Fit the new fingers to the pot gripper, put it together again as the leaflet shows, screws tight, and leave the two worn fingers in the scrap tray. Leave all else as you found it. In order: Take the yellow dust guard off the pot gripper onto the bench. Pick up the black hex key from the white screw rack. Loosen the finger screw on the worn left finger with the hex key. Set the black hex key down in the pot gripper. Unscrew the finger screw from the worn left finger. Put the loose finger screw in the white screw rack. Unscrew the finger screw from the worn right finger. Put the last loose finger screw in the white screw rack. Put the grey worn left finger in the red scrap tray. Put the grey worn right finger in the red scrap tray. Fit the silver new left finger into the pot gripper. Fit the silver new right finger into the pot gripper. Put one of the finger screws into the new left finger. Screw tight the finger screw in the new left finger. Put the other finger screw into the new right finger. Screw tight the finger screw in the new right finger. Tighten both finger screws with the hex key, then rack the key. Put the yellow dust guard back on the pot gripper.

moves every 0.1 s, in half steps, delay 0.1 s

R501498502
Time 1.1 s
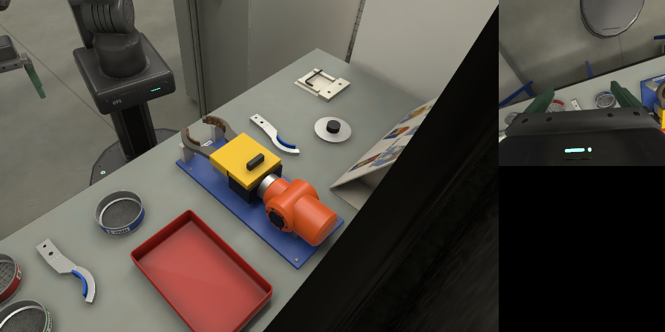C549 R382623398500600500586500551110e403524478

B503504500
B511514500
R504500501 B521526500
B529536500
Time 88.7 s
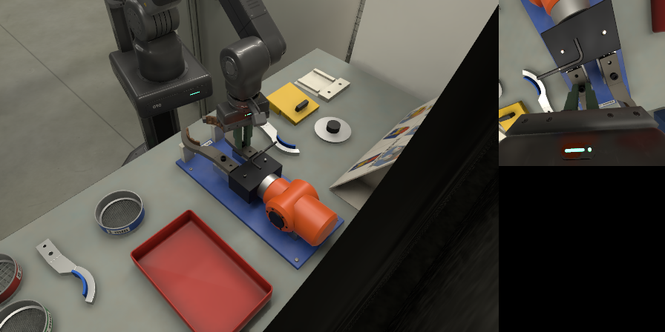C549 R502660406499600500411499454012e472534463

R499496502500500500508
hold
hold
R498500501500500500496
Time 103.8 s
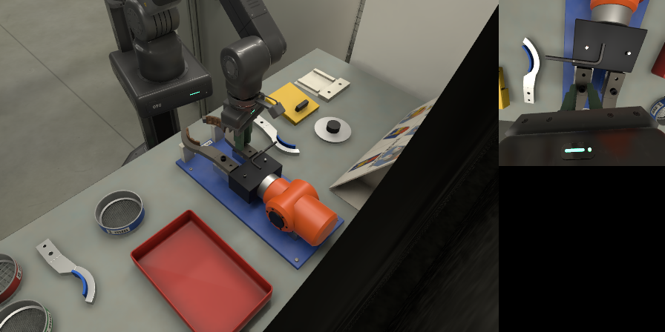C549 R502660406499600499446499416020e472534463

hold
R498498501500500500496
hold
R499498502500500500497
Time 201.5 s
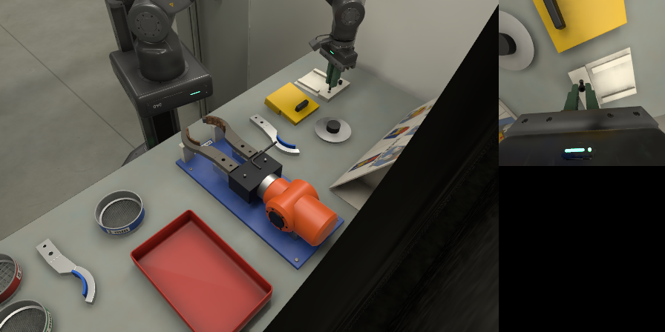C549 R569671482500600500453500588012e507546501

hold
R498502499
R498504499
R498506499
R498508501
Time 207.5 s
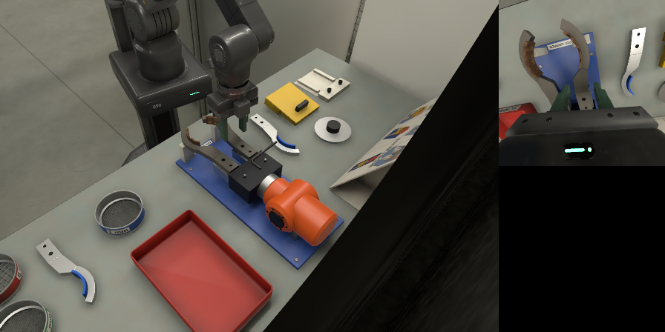C549 R495658413500600500580500560045e467530469

R498502499
R498508499
R498514501
R498518501
R498518499
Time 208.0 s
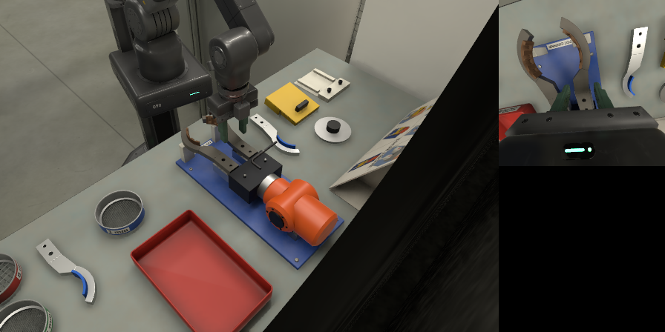C549 R495659413500600500580500560045e468531467

R498518499
R496514501
R498508501
R498504501
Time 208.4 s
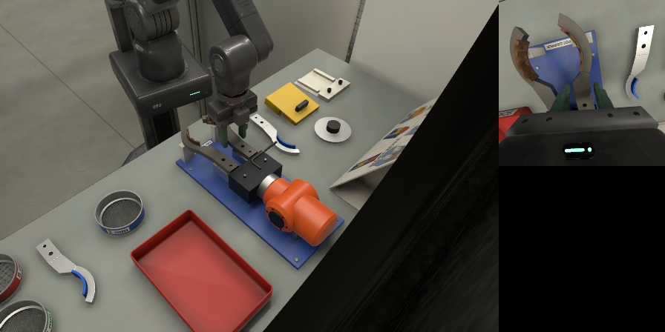C549 R495663412500600500580500560045e470533465

hold
hold
hold
R499498502500500500492
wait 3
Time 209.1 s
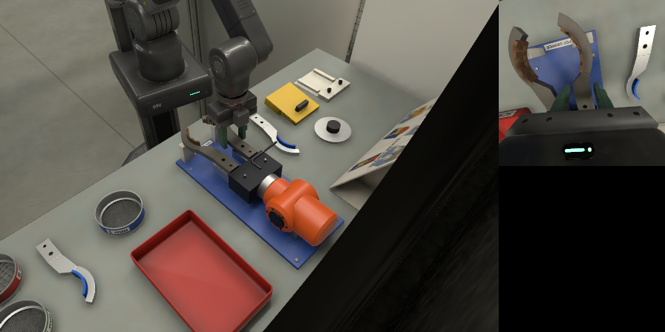C549 R495664413500600500580500560045e471533465

hold
R498498499500500500492
hold
R499498502500500500492
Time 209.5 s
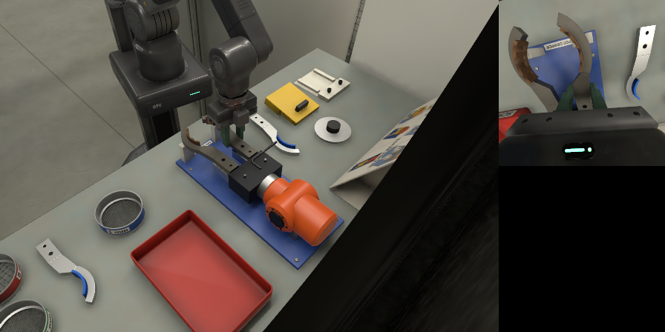C549 R495664412500600500580500560030e471533465

R499498502
hold
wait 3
R499494502
R498492501
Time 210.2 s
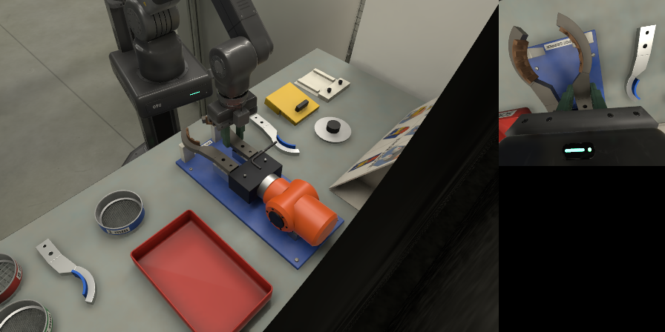C549 R495664412500600500580500560030e471533465

R498490501
R498488501
R499488502
R499488502
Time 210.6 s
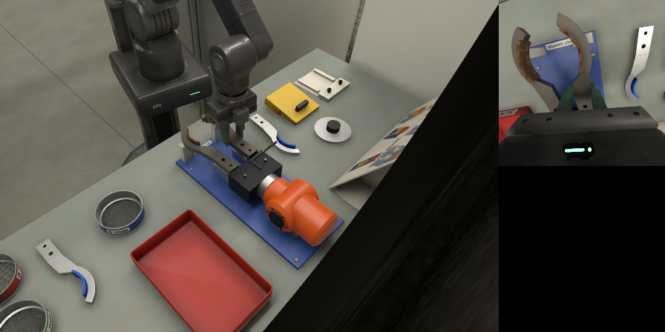C549 R495662412500600500580500560030e470532466

R499488502
hold
R499494502
hold
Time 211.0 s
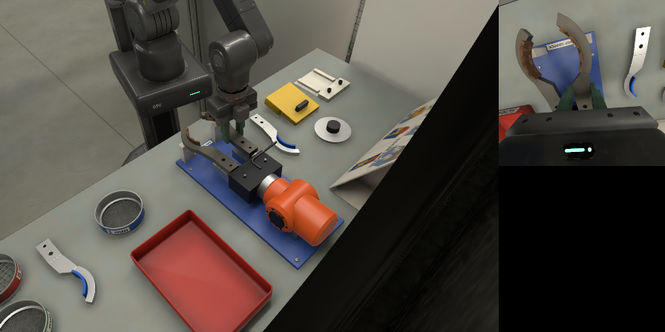C549 R495660413500600500580500560030e469531467

hold
R498498499
hold
hold
hold
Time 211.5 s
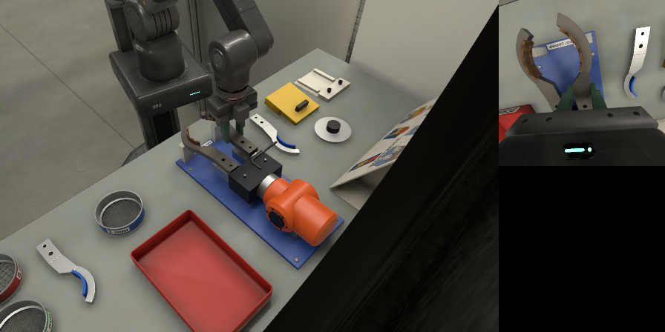C549 R495660412500600500580500560030e469531467

R499482502
R498468499
R489464486
R481470467
R472478446
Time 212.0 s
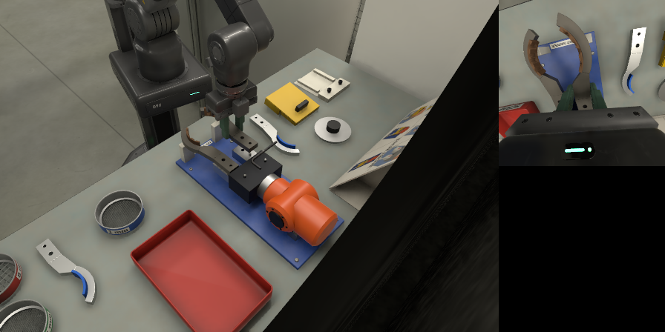C549 R494655411500600500580500560030e466530469

R466486431
R463492422
R462496419
R466498419
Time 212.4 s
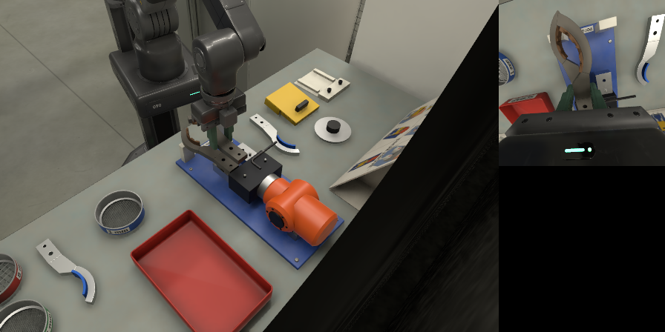C549 R488652397500600500580500560030e464532462

R472500419
R484502416
R494504415
R503506415
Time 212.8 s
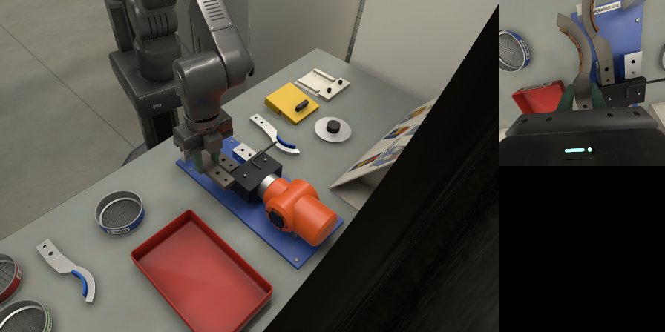C549 R482652379500600500580500560030e463538450

R505508414
R505508414
R507510414
R511512416
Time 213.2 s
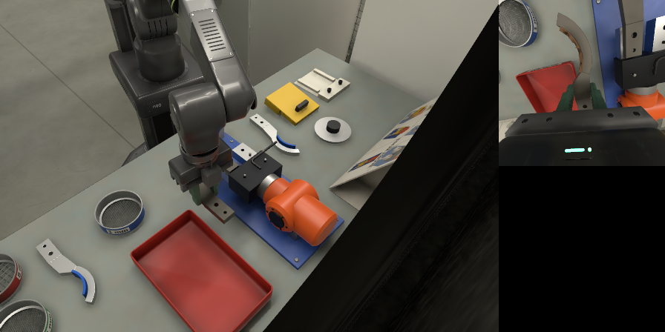C549 R482654360500600500580500560030e466547437

R512518418
R516528426
R522536435
R521540450
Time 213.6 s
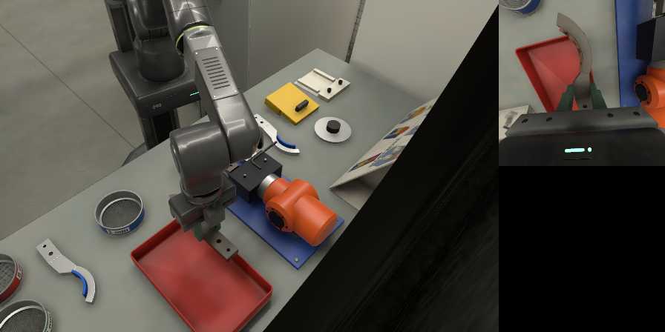C549 R485659342500600500580500560030e468561425

R517538465
R512532483
R503526497
R499514502
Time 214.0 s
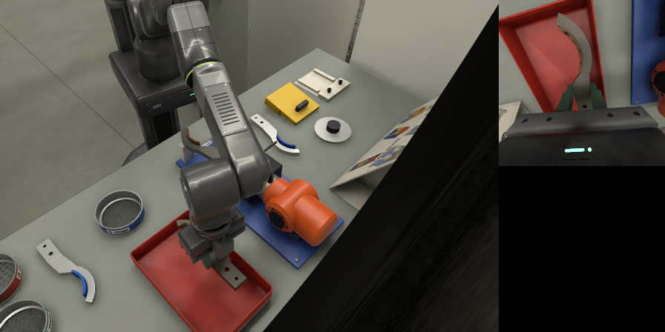C549 R488668333500600500580500560030e471573418

R499504502
hold
hold
hold
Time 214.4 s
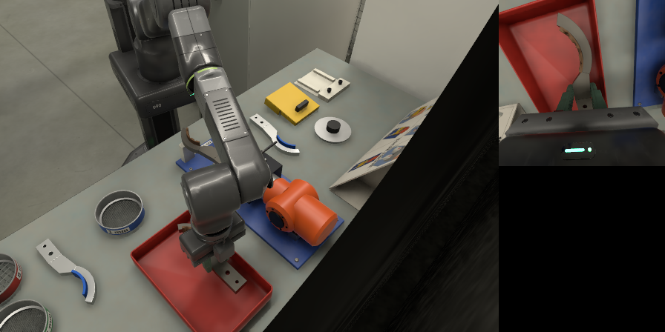C549 R488670333500600500580500560030e472574417

hold
hold
R501496504
hold
R499496502
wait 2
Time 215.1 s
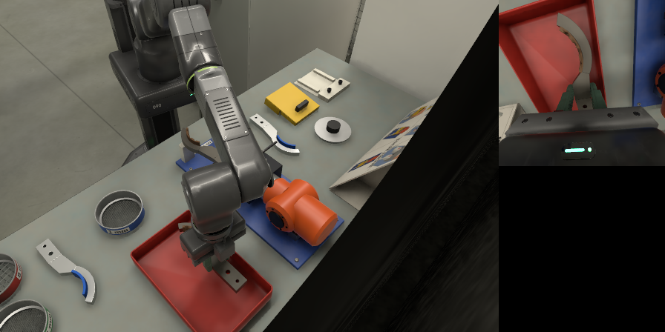C549 R488670334500600500580500560030e472573417

R499502502
R501506502
R501510502
R499514502
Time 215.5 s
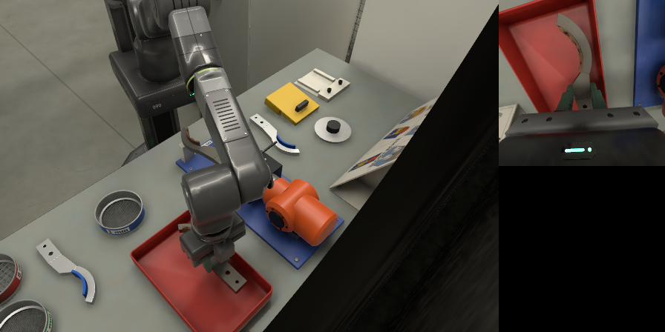C549 R488671334500600500580500560030e472574417

R499518502
R499520502
R501522502
R499520502
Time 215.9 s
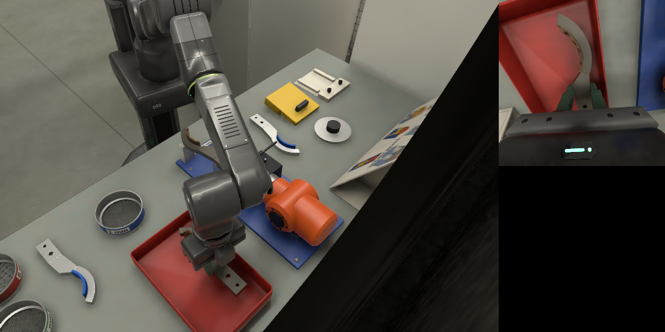C549 R488675334500600500580500560030e472576416

R499516502
R499512502
R499510502
R499506502
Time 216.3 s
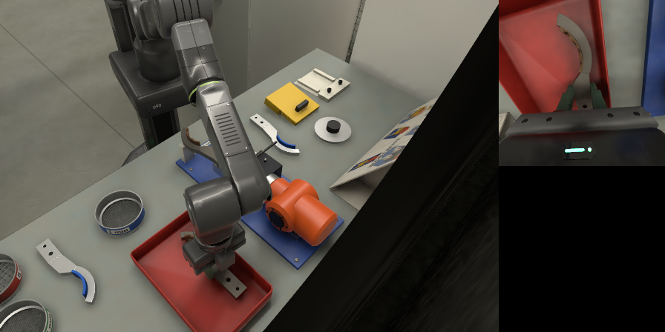C549 R488679334500600500580500560030e473578415

R499502502
hold
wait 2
R499498502500500500515
R499498502500500500512
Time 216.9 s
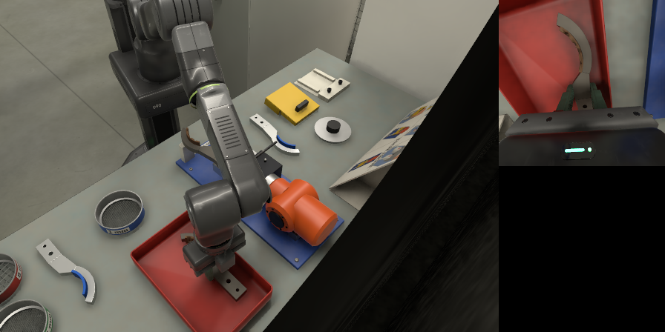C549 R488680334500600500580500560030e473578415

hold
hold
hold
hold
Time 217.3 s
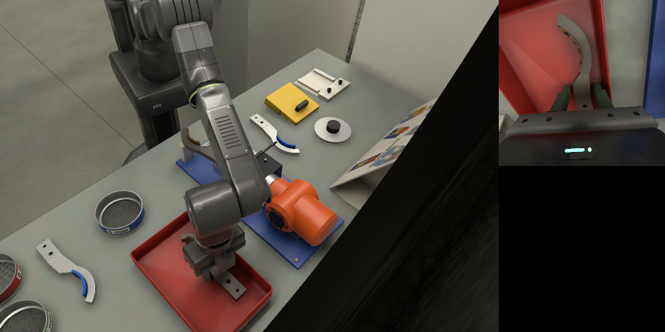C549 R488680333500600500580500560042e473579415

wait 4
R501484502
R501466502
R499448502
R498438506
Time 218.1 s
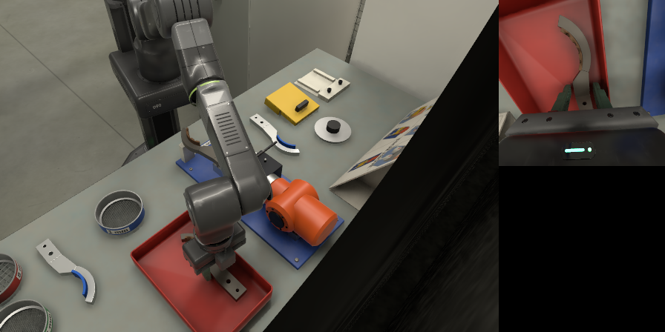C549 R489677334500600500580500560042e473577415

R493432517500498500500
R491432531500496500500
R486438546500494500500
R485446558500492500500
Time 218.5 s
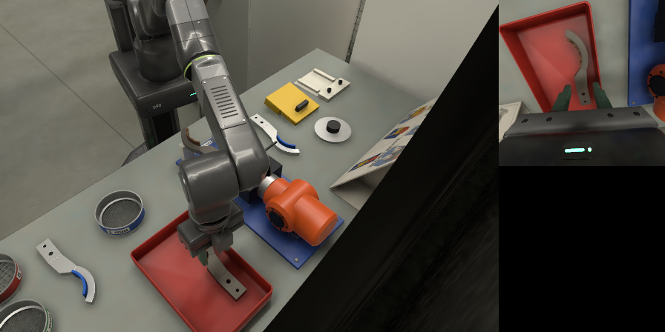C549 R487663337500600500579500561042e470568420

R486456569500492500500
R490464574500492500500
R494476582502490501500
R495484584502490501503
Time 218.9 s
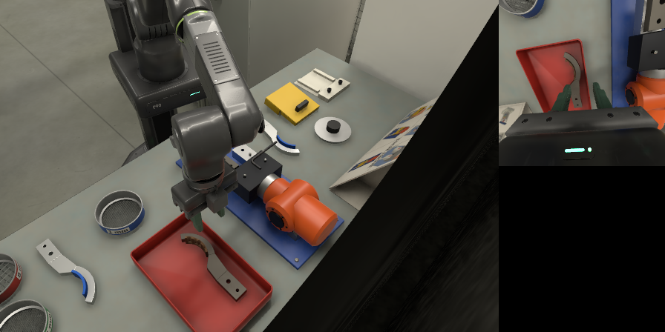C549 R485654350500600499575500566042e467553432

R497488585500490500500
R499488585500492500500
R499490587500492500500
R499490587502490501500
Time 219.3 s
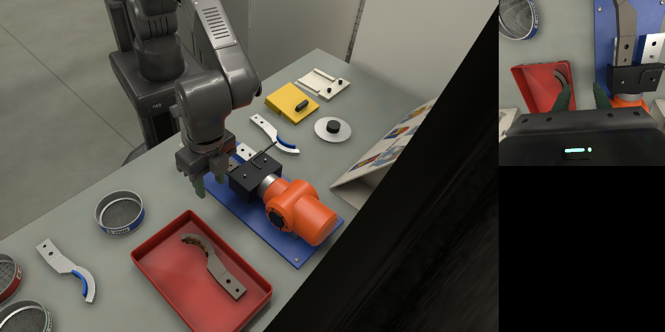C549 R485651371500600499570500571045e465540448

R497490587502490501500
R497492585500492500500
R495502580500492500500
R494512575502490501500
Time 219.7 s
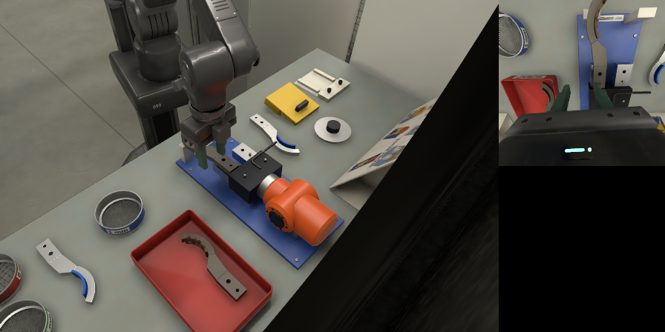C549 R484650387500600499565500576045e463534457

R490522560502492501500
R491526543500494500500
R493528523
R497526510
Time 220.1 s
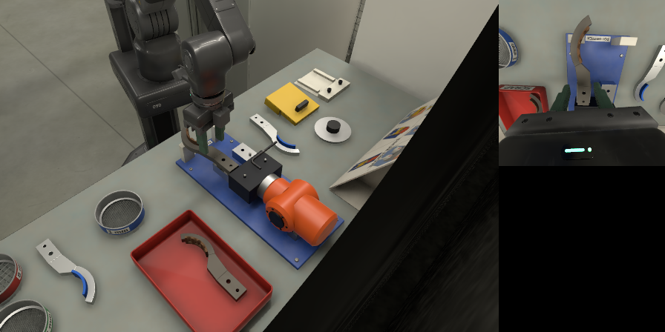C549 R483654400500600500561500579045e462531463

R499516502
R499504502
hold
hold
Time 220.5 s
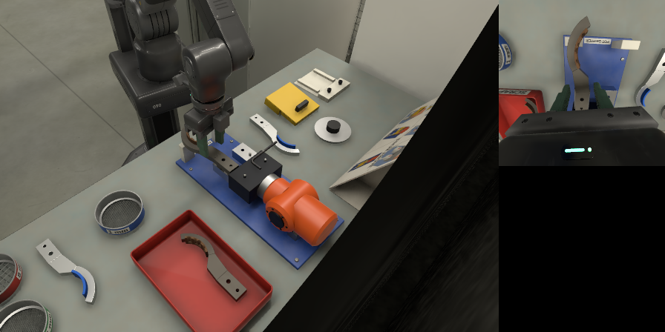C549 R483658401500600500561500580045e463532462

R499504502
R500508500
R500514500
R498518499
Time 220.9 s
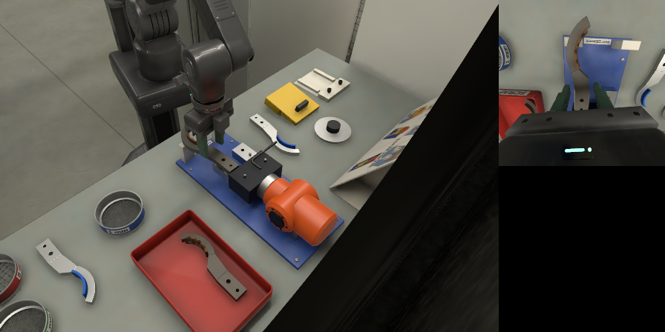C549 R483659401500600500561500580045e464532461

R498518501
R498516501
R499512502
R500508500
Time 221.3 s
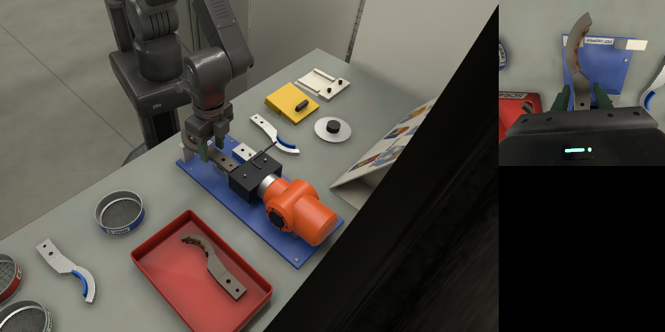C549 R483663400500600500561500580045e465534458

hold
R498500501
hold
hold
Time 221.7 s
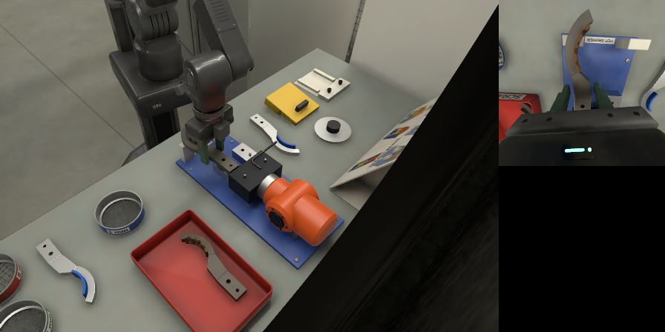C549 R483664400500600500561500580045e466534458

R499498502500500500492
hold
hold
R499500502500500500492
hold
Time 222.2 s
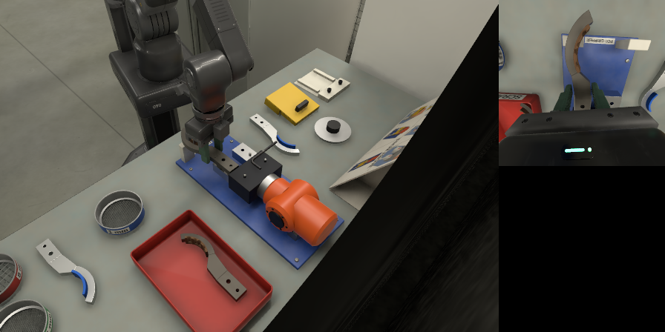C549 R483664400500600500561500580037e466534458

R499500502500500500492
hold
R498498501500500500492
hold
hold
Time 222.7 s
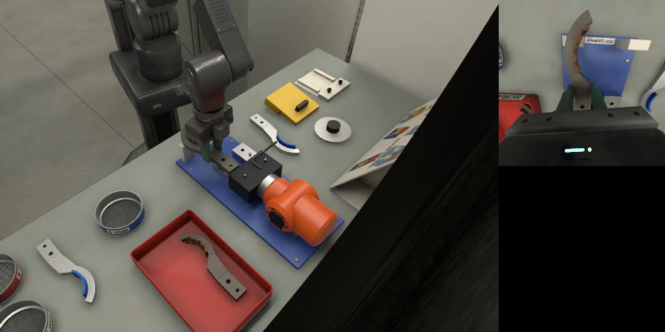C549 R483664400500600500560500580030e466534457

hold
hold
hold
R498498499
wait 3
R498494501
R498492501
R498490499
R498490499
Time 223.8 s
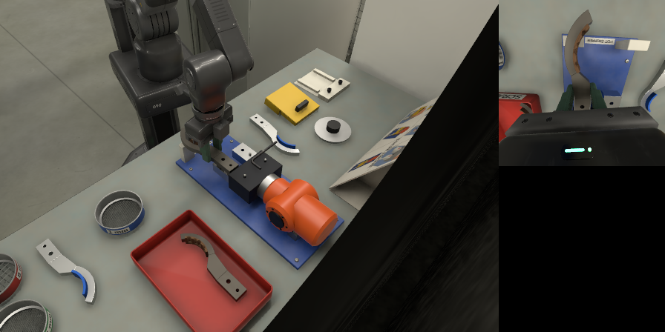C549 R483663400500600500560500580030e465534458

R498488499
R498486501
R498486501
R499490502
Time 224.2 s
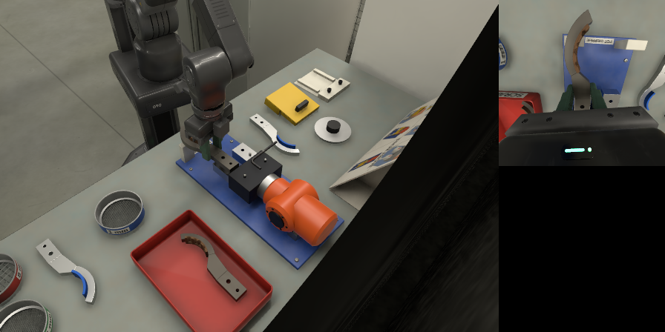C549 R483661400500600500560500580030e465533459

hold
hold
hold
R498484501
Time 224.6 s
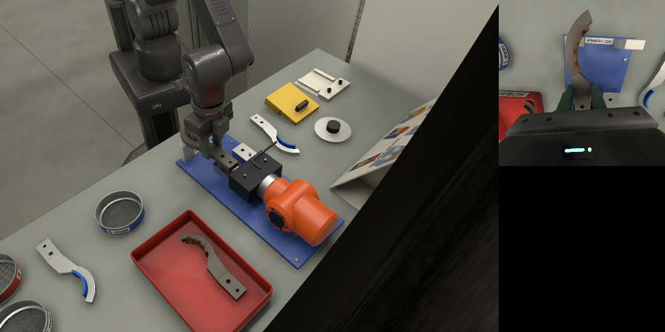C549 R483660400500600500561500580030e464533459

R497472497
R491468483
R484472464
R476480442
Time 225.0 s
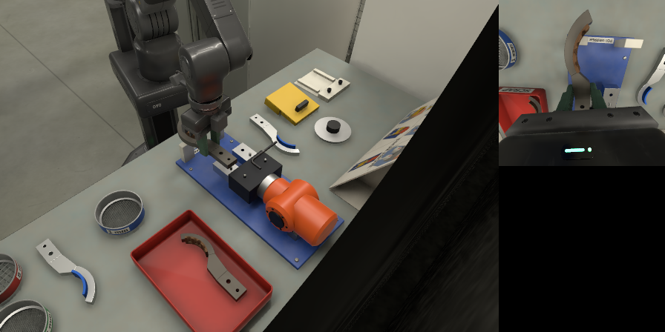C549 R481655397500600500561500580030e462532461

R471486429
R469492424
R469494422
R476496420
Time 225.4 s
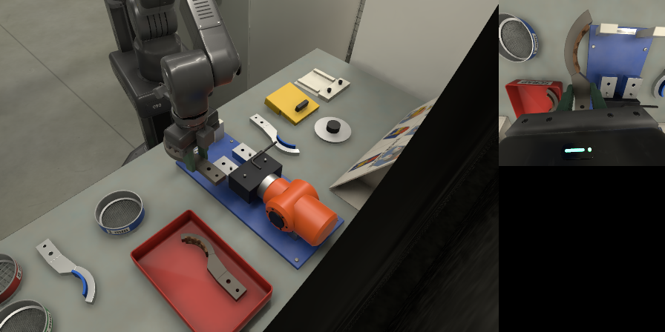C549 R475653382500600501561500580030e460535453

R483498418
R492502416
R498504416
R502504417
